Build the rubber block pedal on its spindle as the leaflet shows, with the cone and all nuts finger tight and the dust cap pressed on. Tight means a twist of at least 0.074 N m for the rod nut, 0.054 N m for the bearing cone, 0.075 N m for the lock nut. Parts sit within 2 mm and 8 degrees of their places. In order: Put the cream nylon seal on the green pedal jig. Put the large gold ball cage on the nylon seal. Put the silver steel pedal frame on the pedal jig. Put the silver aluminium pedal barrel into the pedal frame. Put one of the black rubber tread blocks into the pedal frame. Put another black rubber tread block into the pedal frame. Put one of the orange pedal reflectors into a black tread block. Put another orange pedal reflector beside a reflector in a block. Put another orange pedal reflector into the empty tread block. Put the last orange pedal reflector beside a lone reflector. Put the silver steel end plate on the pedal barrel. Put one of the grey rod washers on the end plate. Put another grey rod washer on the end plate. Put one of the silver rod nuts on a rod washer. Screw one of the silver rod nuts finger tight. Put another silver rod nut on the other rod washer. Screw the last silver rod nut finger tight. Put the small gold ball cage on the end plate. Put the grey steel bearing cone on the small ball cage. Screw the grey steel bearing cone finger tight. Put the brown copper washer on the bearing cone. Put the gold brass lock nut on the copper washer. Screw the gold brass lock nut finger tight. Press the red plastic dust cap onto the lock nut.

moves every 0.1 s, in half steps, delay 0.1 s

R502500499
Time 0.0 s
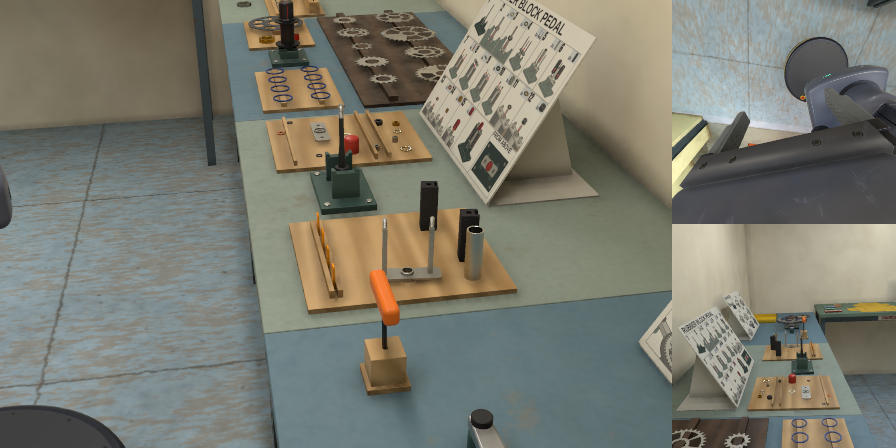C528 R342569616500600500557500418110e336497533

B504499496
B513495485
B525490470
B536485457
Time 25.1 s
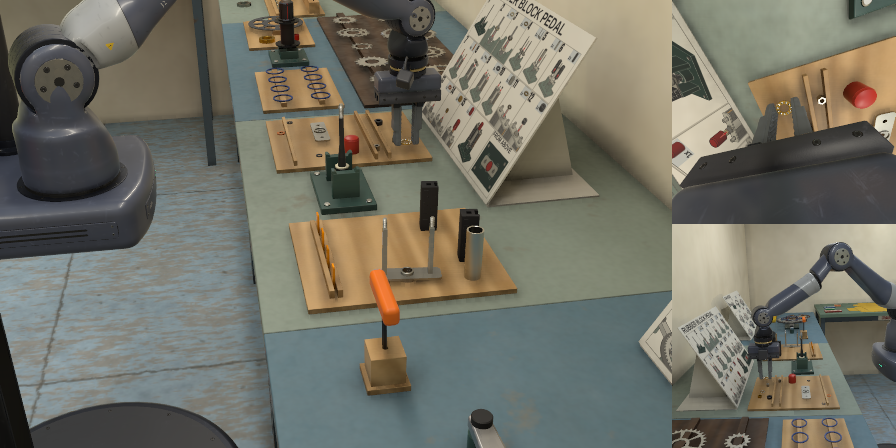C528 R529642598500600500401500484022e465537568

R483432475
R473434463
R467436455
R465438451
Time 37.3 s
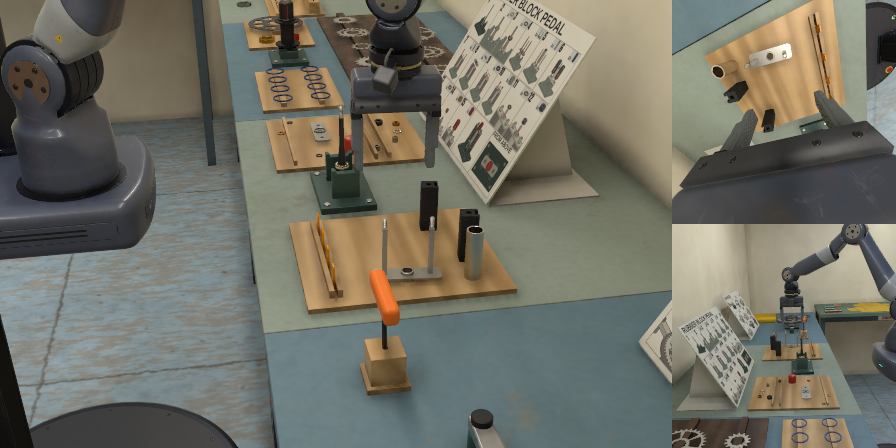C528 R517612502500600500400500493084e446513522

R515512444499504498500
R511518452
R507524467500502500500
R503526483
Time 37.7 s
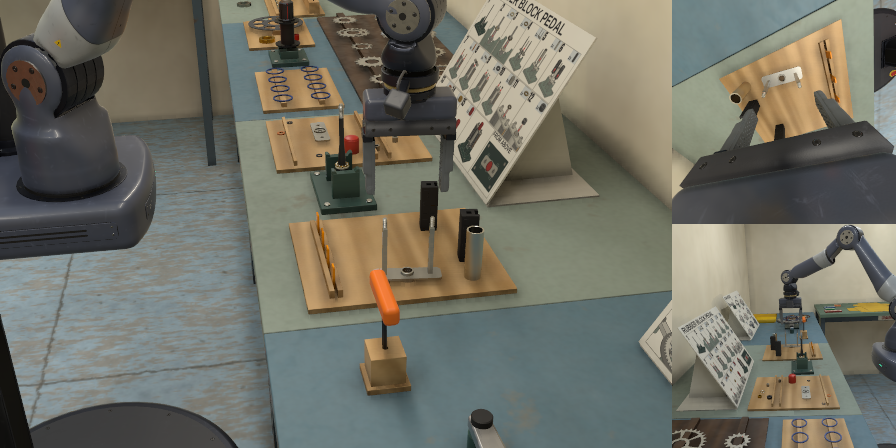C528 R521616490500600500400500495084e451517516

R501522494
R497516499
hold
R498500501
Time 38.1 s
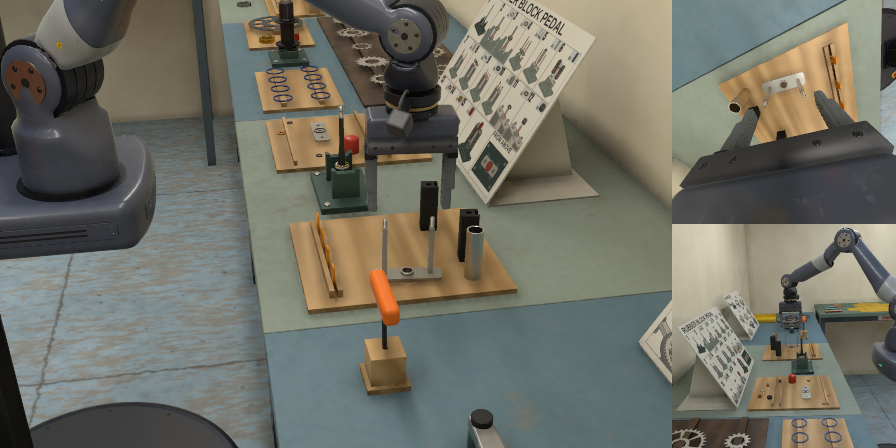C528 R521620488500600500400500496084e453520515

hold
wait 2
R497506499
R497516499500502500503
R500526500
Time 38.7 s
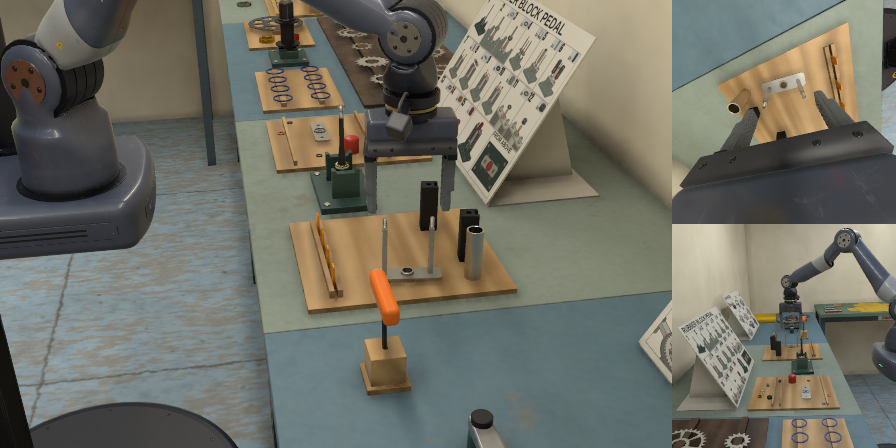C528 R521621488500600500400500496084e453520515

R500532500500500500497
R499536498500500500500
R498536497500502500500
R498530497500502500497
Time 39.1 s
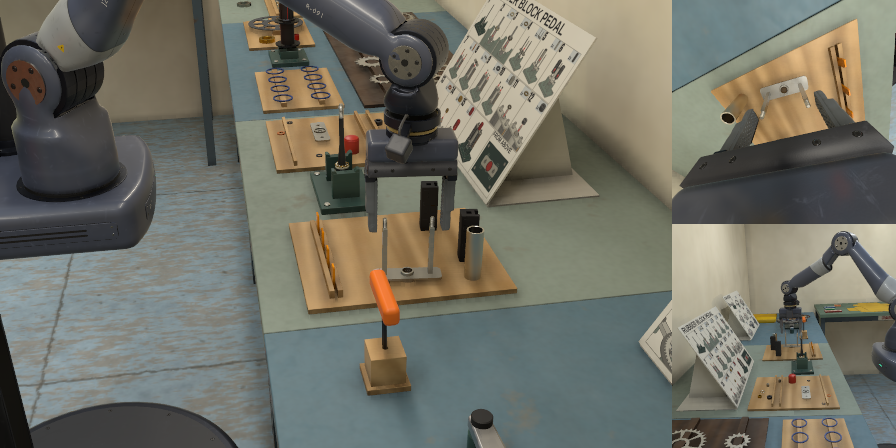C528 R522629488500600500400500497084e456523514

R497524499
R497518502
R498512504
R498504501
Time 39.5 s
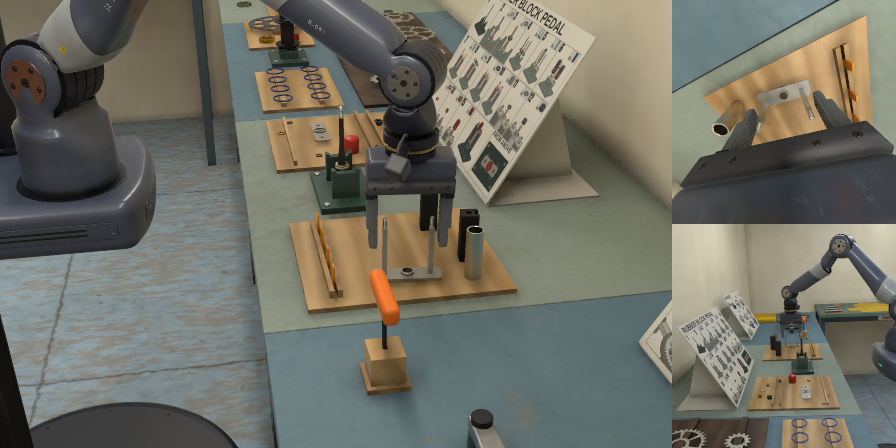C528 R521634488500600500400500497081e458525513

hold
hold
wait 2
R498498501499502498494
hold
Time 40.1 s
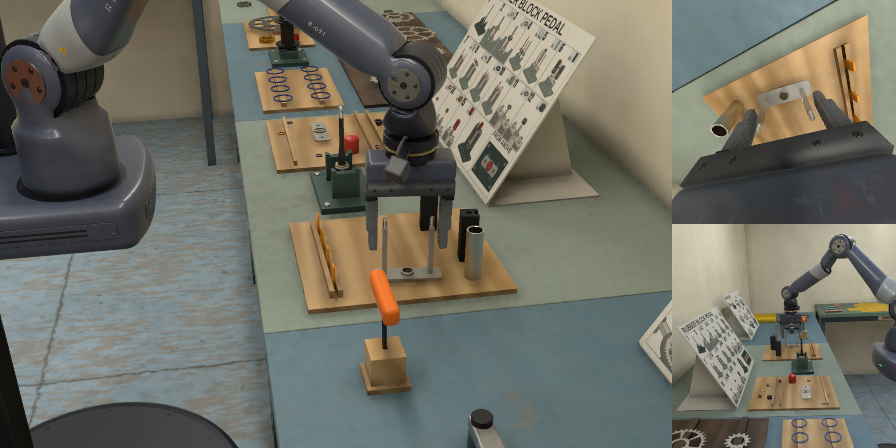C528 R521634488500600500400500498080e458525512

R498500501500500500494
hold
R497500499500500500494
R497498499
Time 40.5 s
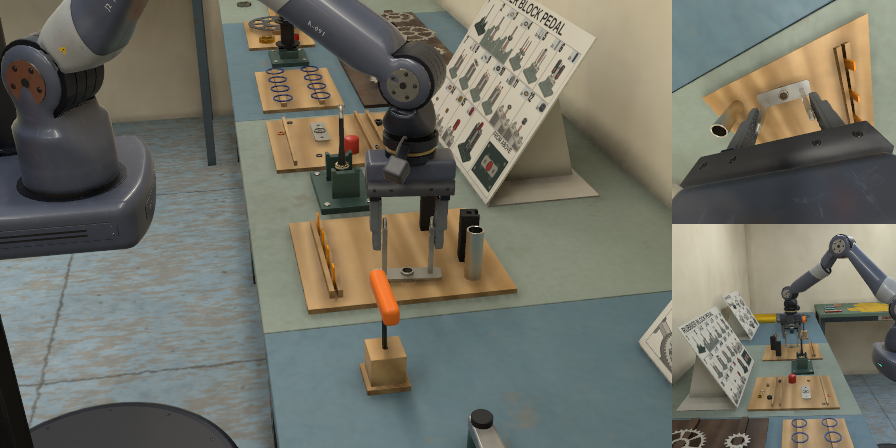C528 R521635488500600500400500498068e458525513

hold
R500498500
R500498500500500500494
hold
hold
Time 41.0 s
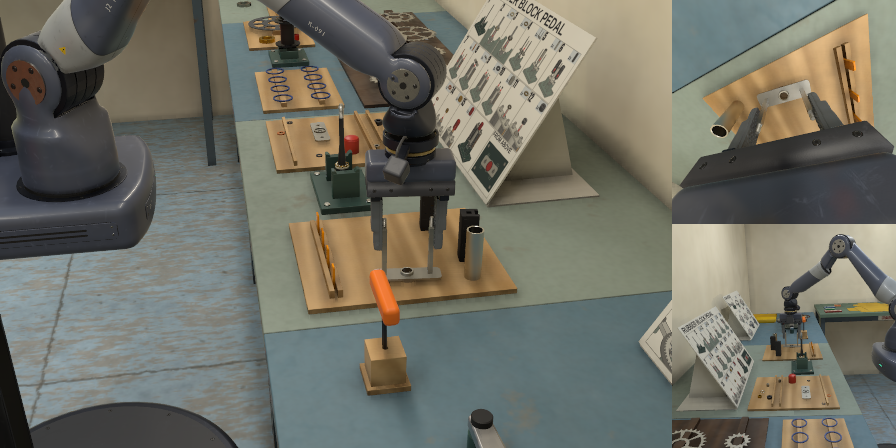C528 R521635488500600500400500498068e458525513

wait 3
R498482501
R500462500
R500442500
R500430500
